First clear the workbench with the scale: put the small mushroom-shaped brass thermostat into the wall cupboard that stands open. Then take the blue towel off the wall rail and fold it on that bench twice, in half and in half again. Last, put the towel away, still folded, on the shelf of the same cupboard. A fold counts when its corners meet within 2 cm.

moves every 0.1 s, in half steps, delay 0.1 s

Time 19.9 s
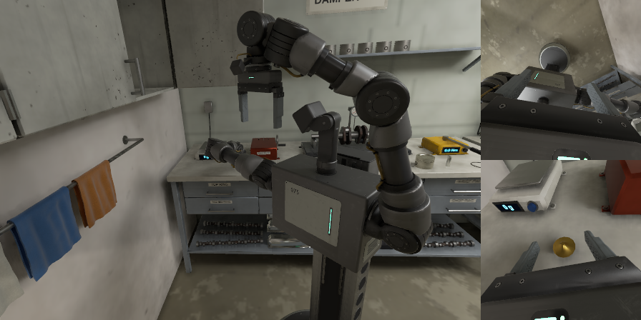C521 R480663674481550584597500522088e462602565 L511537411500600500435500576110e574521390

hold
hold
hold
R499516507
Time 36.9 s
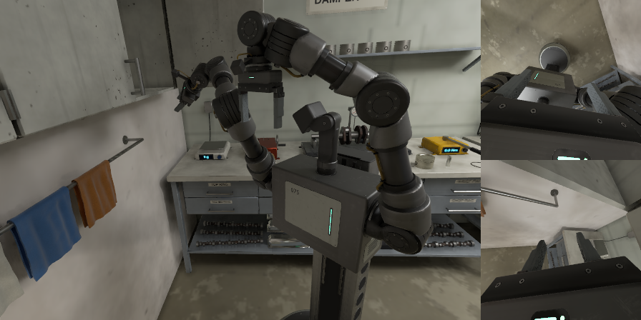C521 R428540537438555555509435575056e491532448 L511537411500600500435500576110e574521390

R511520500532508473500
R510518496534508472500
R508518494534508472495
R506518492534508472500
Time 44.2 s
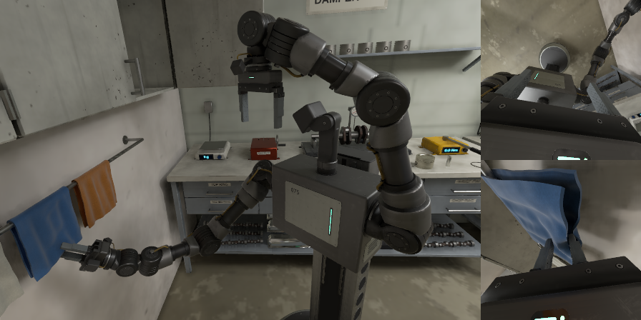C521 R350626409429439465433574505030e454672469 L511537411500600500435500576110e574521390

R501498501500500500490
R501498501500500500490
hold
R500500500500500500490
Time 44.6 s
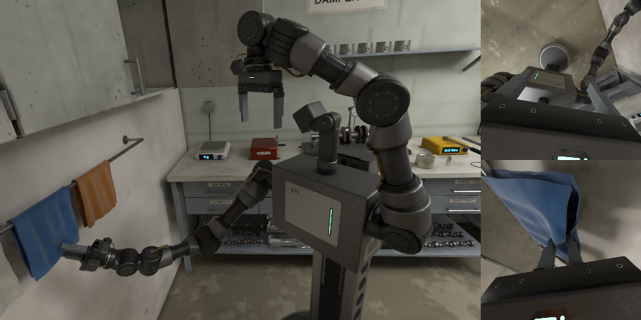C521 R350626409429439465433574505020e454672469 L511537411500600500435500576110e574521390

R500500500500500500490
R500500500500500500495
R501500499500500500495
hold
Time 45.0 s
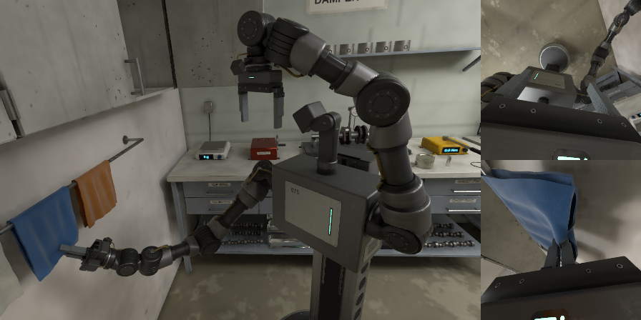C521 R350626410429439465433574505004e454672469 L511537411500600500435500576110e574521390

hold
R500500500
R500500500500500500490
hold
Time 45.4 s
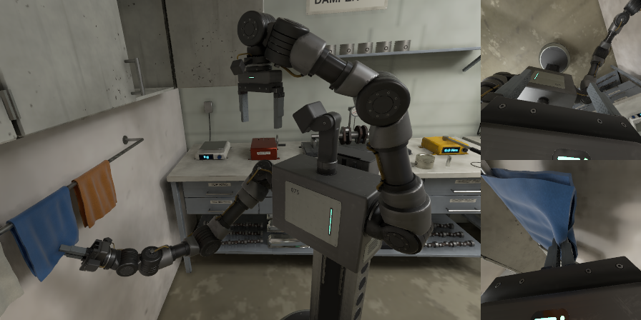C521 R350626409429439465433574505004e454672469 L511537411500600500435500576110e574521390

hold
hold
hold
R534500497499500493500
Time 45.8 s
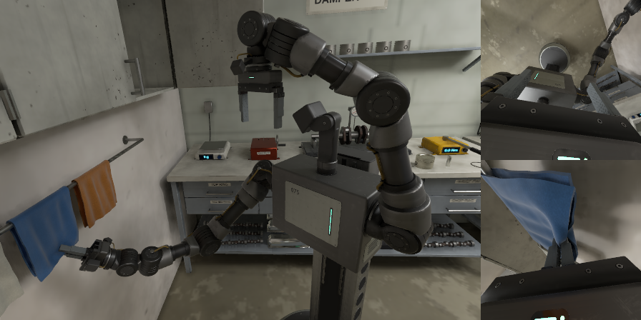C521 R350626409429439465433574505004e454672469 L511537411500600500435500576110e574521390

R569500493500500486500e554556511
R596502491500500480500e571568511
R596498494499500479500e568560506
R595498493497500480500
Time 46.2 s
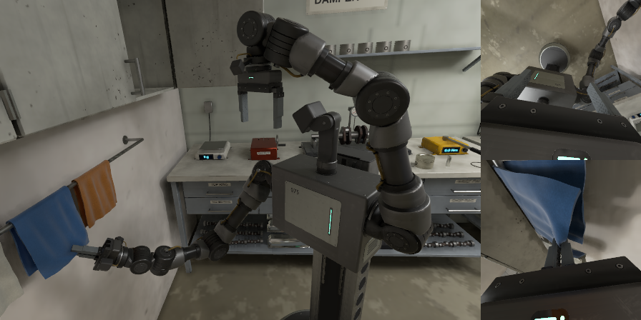C521 R363626408424446465440580505004e462680470 L511537411500600500435500576110e574521390

R593498491497500480500
R590496491497500480500
R588494491499500479500
R583490493499498479500
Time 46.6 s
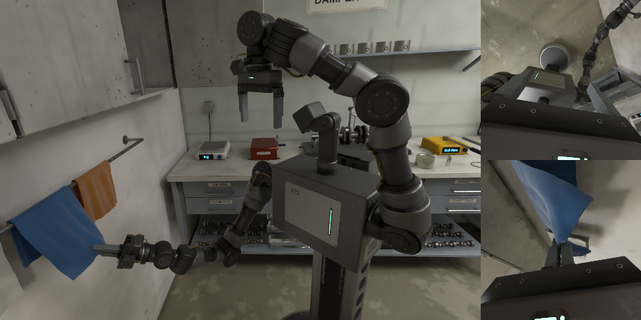C521 R380626407417456465452588504004e474689470 L511537411500600500435500576110e574521390

R578488493499498482500
R574488494499498482500
R572488493499498482500
R572486493499498482500
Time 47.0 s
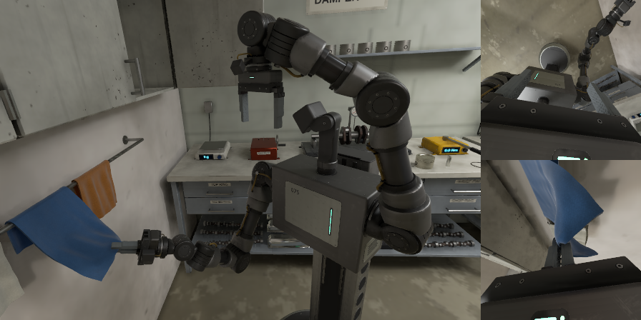C521 R396624406413467464463593503004e485693465 L511537411500600500435500576110e574521390

R575484493499498482500
R575484493499498479500e562488426
R569484493499498482500e551482432
R545490494499500487500e528486455
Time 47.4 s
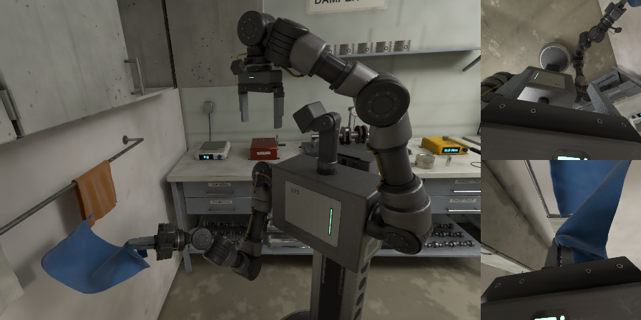C521 R410621405410477463475597501004e496693454 L511537411500600500435500576110e574521390

R518496499
hold
hold
hold
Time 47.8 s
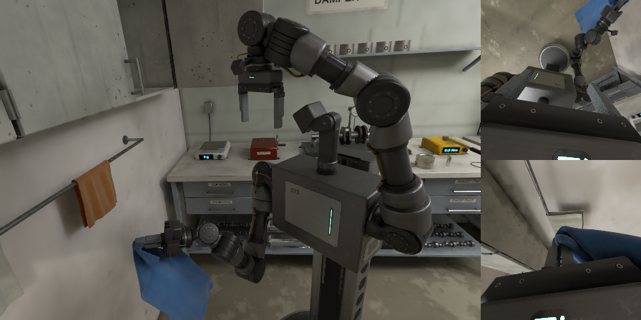C521 R414621404409481463479598501004e499691448 L511537411500600500435500576110e574521390

hold
hold
hold
hold
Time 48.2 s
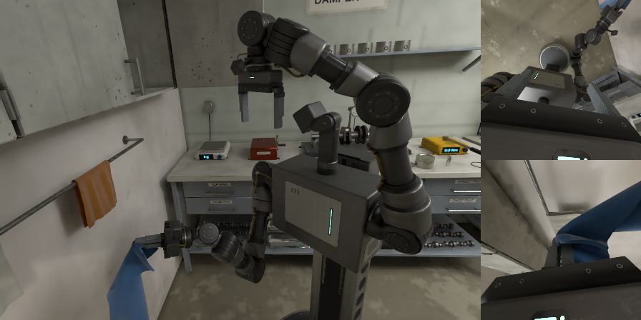C521 R414620404409481463479598501004e499691448 L511537411500600500435500576110e574521390

hold
hold
hold
hold
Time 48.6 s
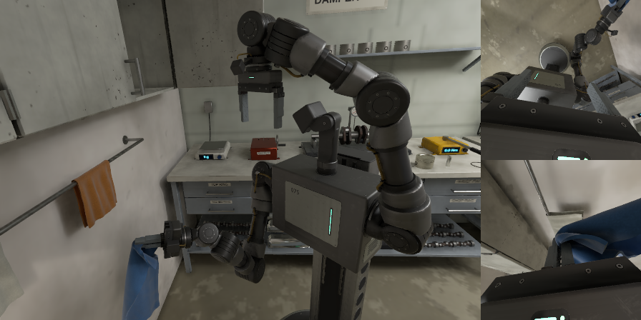C521 R414620404409481463479598501004e499691448 L511537411500600500435500576110e574521390

hold
hold
hold
hold
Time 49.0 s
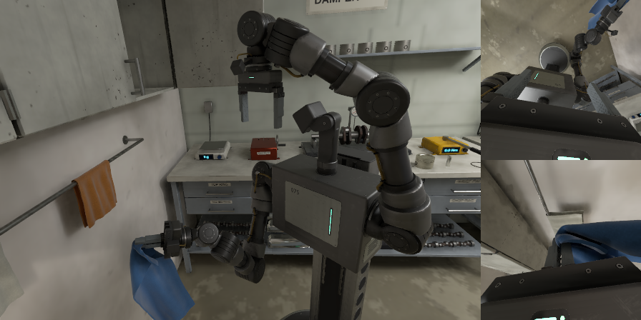C521 R414620404409481463479598501004e499691448 L511537411500600500435500576110e574521390

hold
hold
hold
hold
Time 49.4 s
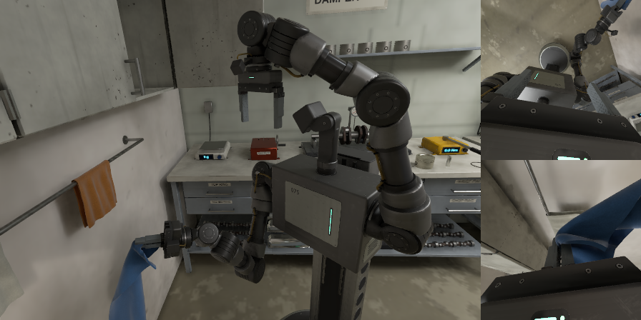C521 R414621404409481463479598501004e499691448 L511537411500600500435500576110e574521390

hold
hold
hold
hold
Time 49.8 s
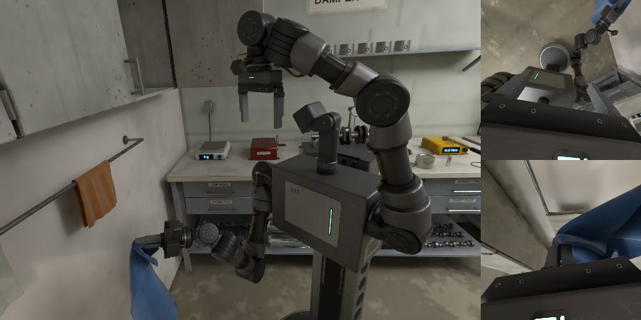C521 R414620404409481463479598501004e499691448 L511537411500600500435500576110e574521390

hold
hold
hold
hold
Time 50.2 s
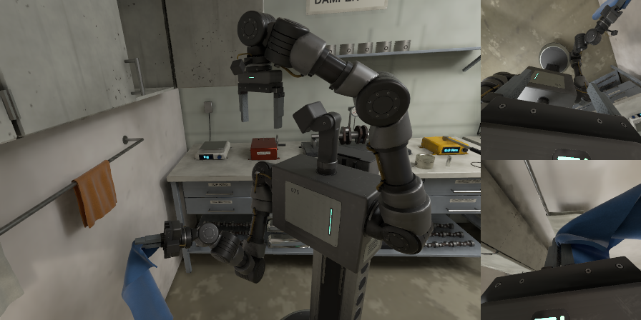C521 R414620404409481463479598501004e499691448 L511537411500600500435500576110e574521390

hold
hold
hold
hold
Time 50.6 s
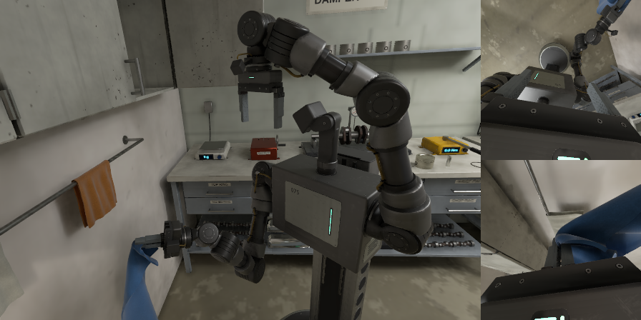C521 R414620404409481463479598501004e499691448 L511537411500600500435500576110e574521390

hold
hold
hold
hold
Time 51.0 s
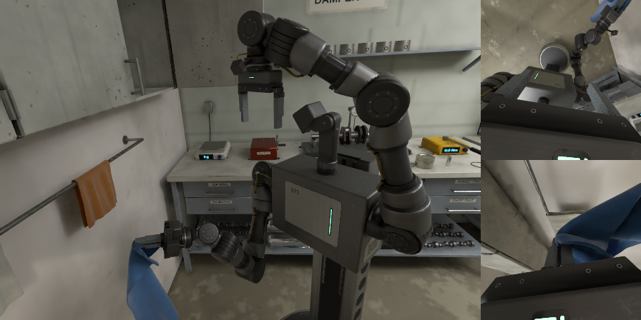C521 R414620404409481463479598501004e499691448 L511537411500600500435500576110e574521390

hold
hold
hold
hold
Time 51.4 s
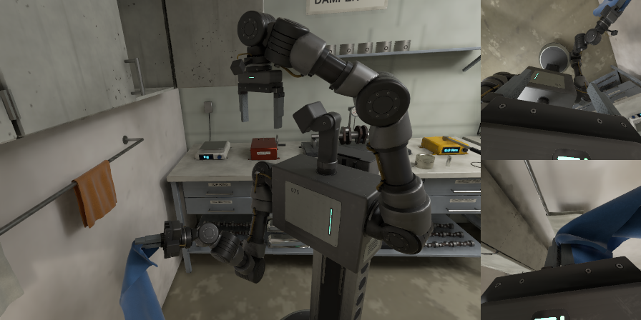C521 R414620404409481463479598501004e499691448 L511537411500600500435500576110e574521390

hold
hold
hold
hold
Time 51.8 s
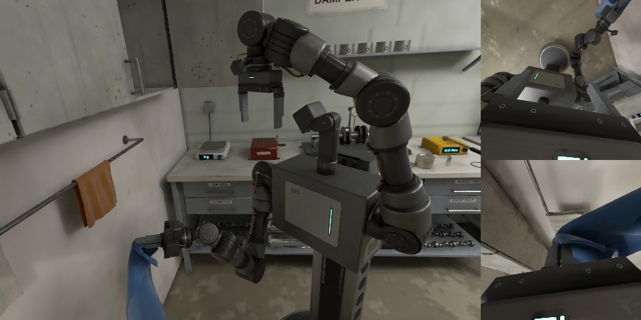C521 R414620404409481463479598501004e499691448 L511537411500600500435500576110e574521390

hold
hold
hold
hold
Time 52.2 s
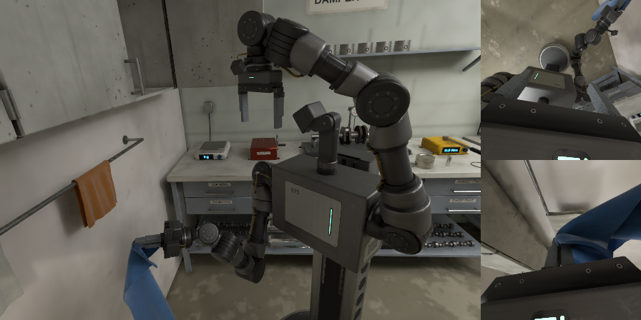C521 R414620404409481463479598501004e499691448 L511537411500600500435500576110e574521390

hold
hold
hold
hold
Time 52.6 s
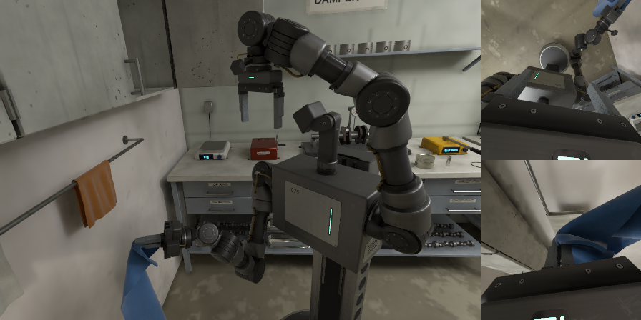C521 R414620404409481463479598501004e499691448 L511537411500600500435500576110e574521390

hold
hold
hold
hold
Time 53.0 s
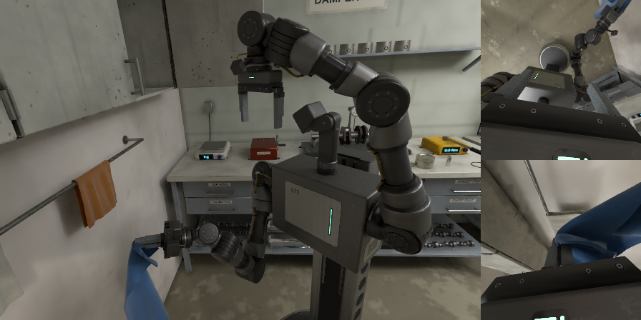C521 R414620404409481463479598501004e499691448 L511537411500600500435500576110e574521390

hold
hold
hold
hold
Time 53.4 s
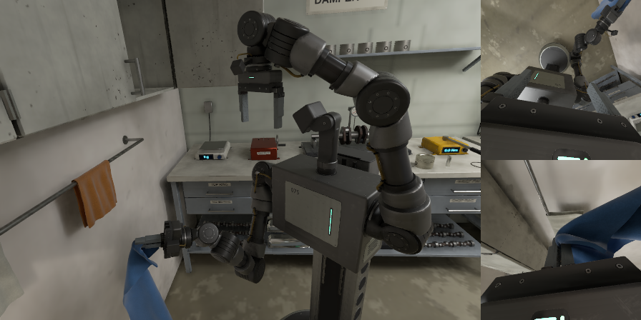C521 R414620404409481463479598501004e499691448 L511537411500600500435500576110e574521390

hold
hold
hold
hold
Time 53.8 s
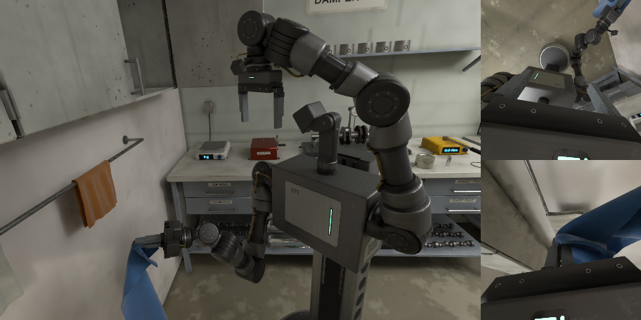C521 R414620404409481463479598501004e499691448 L511537411500600500435500576110e574521390

hold
hold
hold
hold
